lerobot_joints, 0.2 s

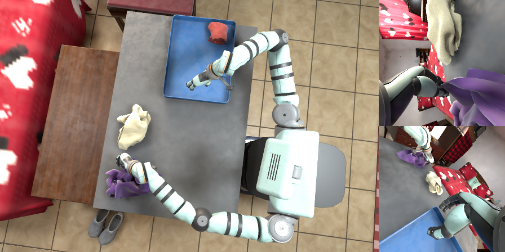R joints 86 99 -29 114 129 -95 54, 524 -299 1003, 1 0 -100, 94 34 1, 49, tips 13 9 104, 18 71 105, 3 71 105. L joints 113 30 -79 43 81 -52 -3, 836 68 855, 50 39 -78, -62 79 0, 0, tips 11 -37 105, 22 -40 105, 3 -39 106. Torso joints 82. Base. Camera 526 -7 2034, 2 -12 -99, -99 -13 0
{"right_j1.pos": 85.9, "right_j2.pos": 99.2, "right_j3.pos": -29.0, "right_j4.pos": 113.7, "right_j5.pos": 128.7, "right_j6.pos": -95.2, "right_j7.pos": 53.5, "right_grip.pos": 61, "right_thumb_x.pos": 13.0, "right_thumb_y.pos": 8.7, "right_thumb_z.pos": 104.2, "right_index_x.pos": 17.5, "right_index_y.pos": 70.6, "right_index_z.pos": 105.3, "right_middle_x.pos": 3.4, "right_middle_y.pos": 70.9, "right_middle_z.pos": 105.2, "left_j1.pos": 112.6, "left_j2.pos": 29.6, "left_j3.pos": -78.8, "left_j4.pos": 42.5, "left_j5.pos": 80.8, "left_j6.pos": -51.6, "left_j7.pos": -2.7, "left_grip.pos": 0, "left_thumb_x.pos": 10.7, "left_thumb_y.pos": -36.7, "left_thumb_z.pos": 105.2, "left_index_x.pos": 21.6, "left_index_y.pos": -39.5, "left_index_z.pos": 104.7, "left_middle_x.pos": 2.6, "left_middle_y.pos": -38.7, "left_middle_z.pos": 105.9, "t1.pos": 81.8, "forward.pos": 0.0, "left.pos": 0.0, "turn_left.pos": 0.0}

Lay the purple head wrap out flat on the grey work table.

{"right_j1.pos": 86.0, "right_j2.pos": 99.2, "right_j3.pos": -29.0, "right_j4.pos": 113.7, "right_j5.pos": 128.7, "right_j6.pos": -95.3, "right_j7.pos": 53.5, "right_grip.pos": 61, "right_thumb_x.pos": 13.0, "right_thumb_y.pos": 8.4, "right_thumb_z.pos": 104.2, "right_index_x.pos": 17.5, "right_index_y.pos": 69.9, "right_index_z.pos": 105.2, "right_middle_x.pos": 3.4, "right_middle_y.pos": 71.1, "right_middle_z.pos": 105.1, "left_j1.pos": 113.8, "left_j2.pos": 32.5, "left_j3.pos": -78.4, "left_j4.pos": 48.0, "left_j5.pos": 80.8, "left_j6.pos": -54.1, "left_j7.pos": 1.1, "left_grip.pos": 0, "left_thumb_x.pos": 14.2, "left_thumb_y.pos": -56.0, "left_thumb_z.pos": 97.1, "left_index_x.pos": 15.9, "left_index_y.pos": -28.8, "left_index_z.pos": 100.1, "left_middle_x.pos": 3.8, "left_middle_y.pos": -31.8, "left_middle_z.pos": 101.9, "t1.pos": 81.7, "forward.pos": 0.2, "left.pos": 0.0, "turn_left.pos": 0.0}
